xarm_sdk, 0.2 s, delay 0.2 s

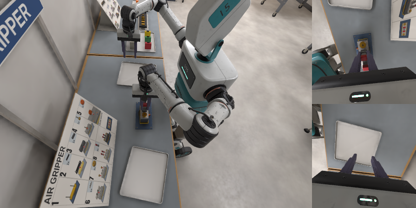R 418 -266 1030, 0 0 -100, 99 -17 0, 58. L 391 118 989, 1 0 -100, 99 -17 1, 21. Base. Camera 499 542 1676, -21 -52 -83, -97 22 10
right.set_servo_cartesian([418.5, -265.8, 1030.2, 179.9, 0.1, 80.1])
right.set_gripper_position(384)
left.set_servo_cartesian([390.5, 118.0, 988.7, 179.5, -0.2, 80.1])
left.set_gripper_position(139)
base.move(0.0, 0.0, 0.0)

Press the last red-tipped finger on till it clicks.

right.set_servo_cartesian([419.4, -265.8, 1029.5, 179.9, 0.1, 80.1])
left.set_servo_cartesian([390.2, 117.9, 983.6, 179.8, 0.0, 80.1])
left.set_gripper_position(0)
base.move(-0.1, 0.0, 0.0)
